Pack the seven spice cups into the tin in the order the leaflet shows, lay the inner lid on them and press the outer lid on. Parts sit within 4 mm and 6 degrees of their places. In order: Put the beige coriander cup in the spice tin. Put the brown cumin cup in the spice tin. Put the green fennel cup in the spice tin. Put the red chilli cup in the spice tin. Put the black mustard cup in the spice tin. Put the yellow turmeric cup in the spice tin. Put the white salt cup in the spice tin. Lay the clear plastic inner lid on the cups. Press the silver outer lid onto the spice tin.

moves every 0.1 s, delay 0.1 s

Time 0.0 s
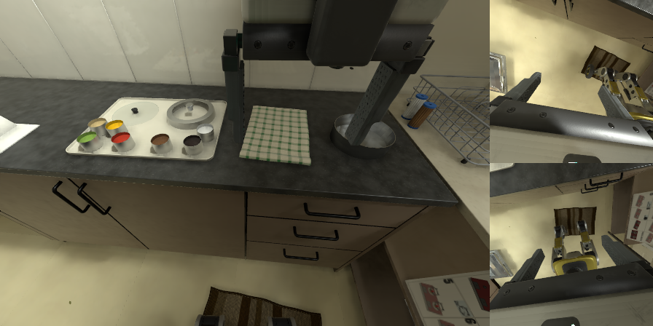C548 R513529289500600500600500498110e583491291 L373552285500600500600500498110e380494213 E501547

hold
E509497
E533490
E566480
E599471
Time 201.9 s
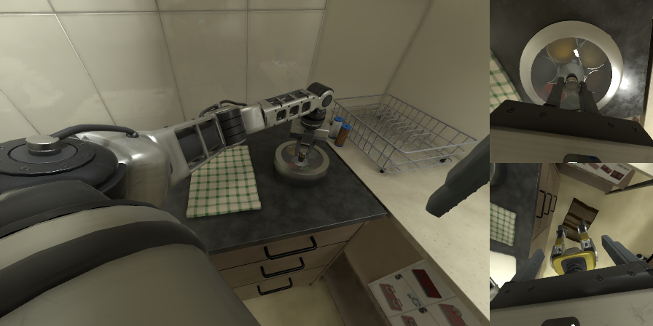C543 R550531262500600500570500429110e602493215 L550605376501600502595500469029e488552338 E546543

L498520498
L498517498
L498515499
L499513499
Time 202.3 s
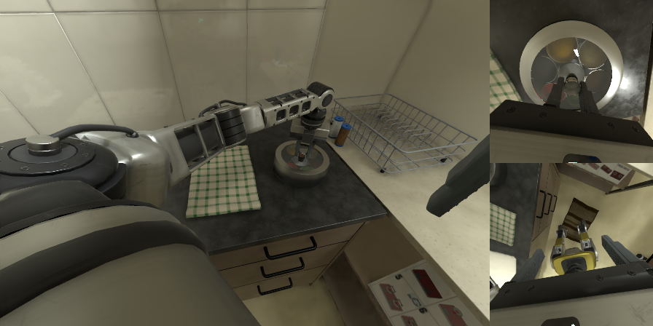C543 R550531262500600500570500429110e602493215 L549605376501600501595500469029e488552338 E546543

L499512499
L499510499
L499509499
L499508499
L499507499
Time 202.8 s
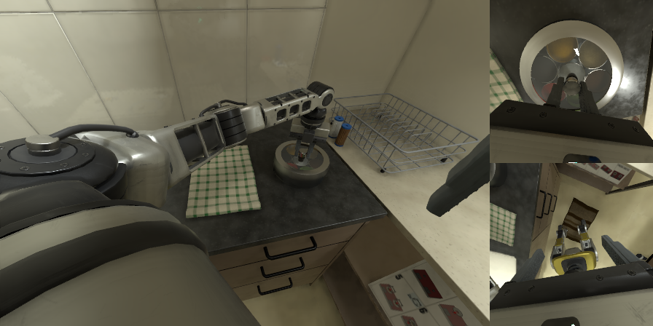C543 R550531262500600500570500429110e602493215 L549605375500600500595500469029e488552337 E546543

L499505499
hold
L500504500
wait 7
L499503500
L499502500
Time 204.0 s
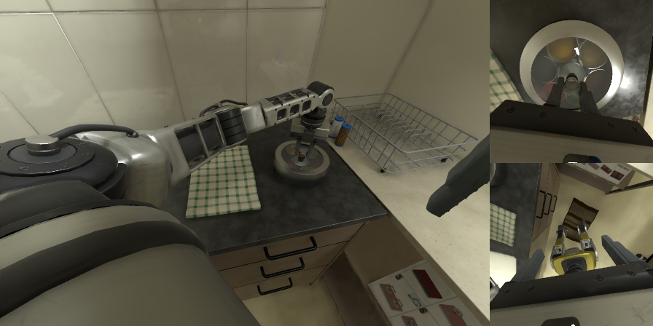C543 R550531262500600500570500429110e602493215 L549605375500600500595500469029e488552337 E546543

L499501500
L499500500
hold
L500499500
L500498500
hold
L500497499
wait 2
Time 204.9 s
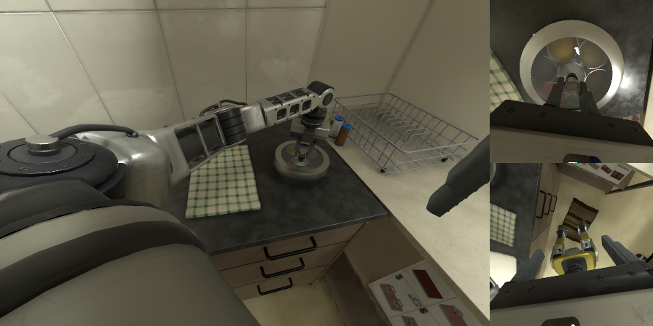C544 R550531262500600500570500429110e601493214 L549605375500600499595500469029e488552337 E546543

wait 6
L500499500
L500500500
hold
L499502500501500501515
L499502500501500501505
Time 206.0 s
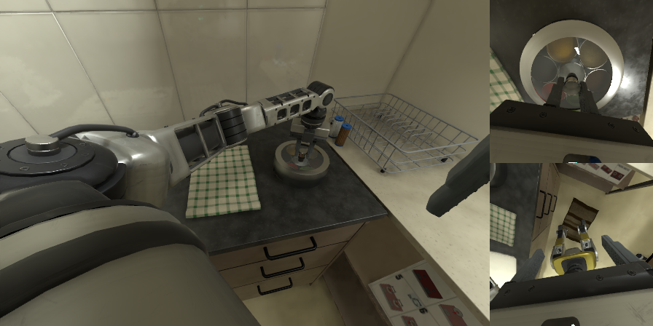C543 R550531262500600500570500429110e602493214 L549605375500600499595500470029e488552337 E546543

L499502499500500500513
hold
hold
hold
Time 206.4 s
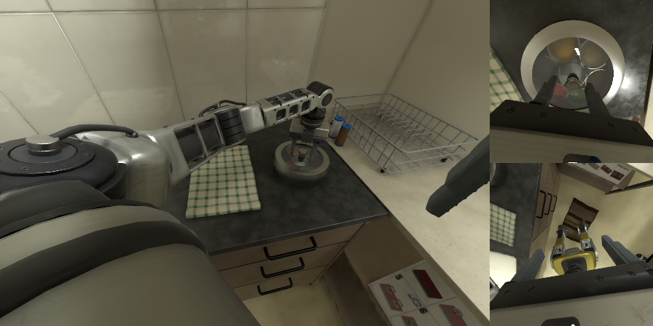C543 R550531262500600500570500429110e602493214 L549605375500600500595500470055e488552337 E546543

hold
L501502500
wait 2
L500494500
L500484500
L500472500
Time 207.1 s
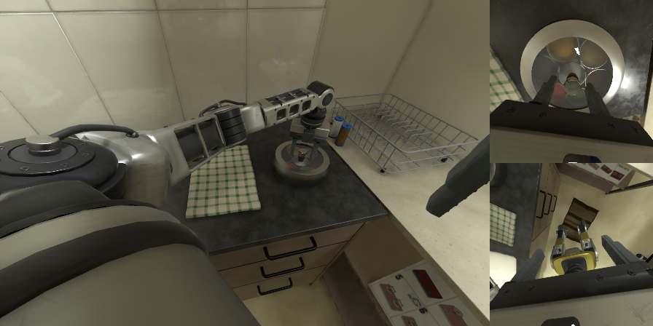C543 R550531262500600500570500429110e602493214 L549604375500600500595500469055e488552337 E546543

L499466499500500501515e498483505
L496461495
L493460491500500500519
L492462490
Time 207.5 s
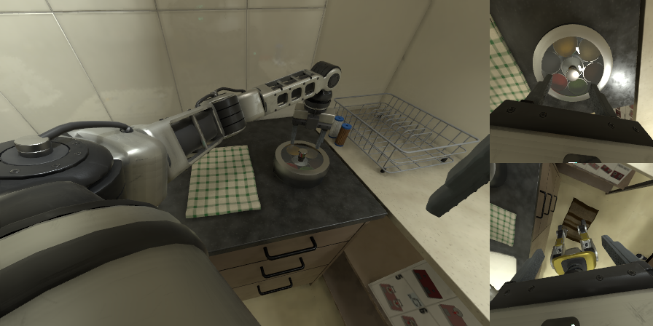C543 R550531262500600500570500429110e601493214 L548588373499600500595501469083e485545340 E546543

L493466491500500500507
L495473492e496488504
L496480494e495486504
L497489497e496490503
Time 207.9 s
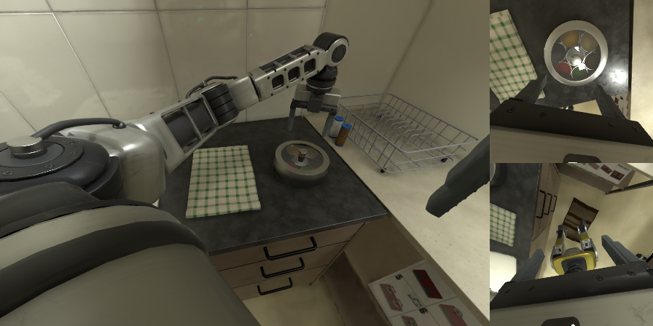C543 R550531262500600500570500429110e602493214 L545576370500600501595501469090e483541342 E546543

hold
hold
hold
hold
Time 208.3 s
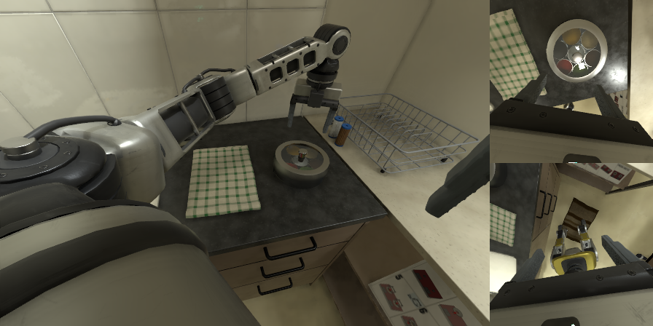C543 R550531262500600500570500429110e602493214 L545573369499600500595501469090e481539342 E546543

hold
hold
hold
hold
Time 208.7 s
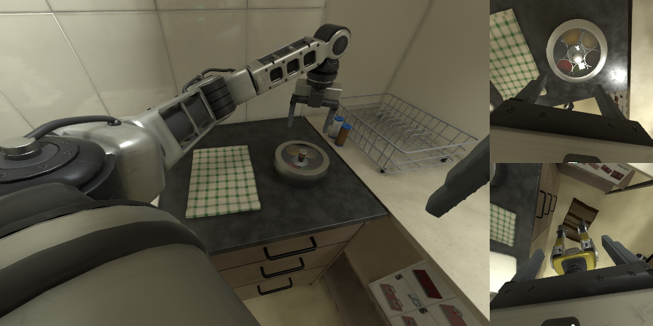C543 R550531262500600500570500429110e602493214 L545573369499600500595501469090e481539342 E546543

hold
hold
hold
hold
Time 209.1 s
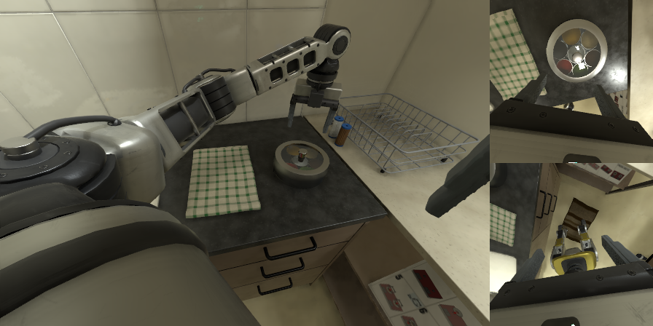C543 R550531262500600500570500429110e602493214 L545573369499600500595501469090e481539342 E546543

done
